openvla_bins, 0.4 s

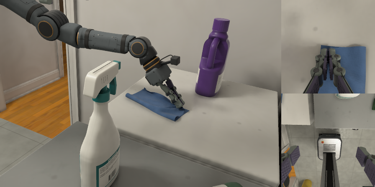R -155 -193 535, -7 89 44, -43 37 -82, 106. L 130 30 871, 58 81 10, -51 45 -73, 2. Camera 432, 7 -89 -44

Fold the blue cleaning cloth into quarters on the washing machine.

128 128 128 128 128 128 255 139 127 132 128 129 126 38
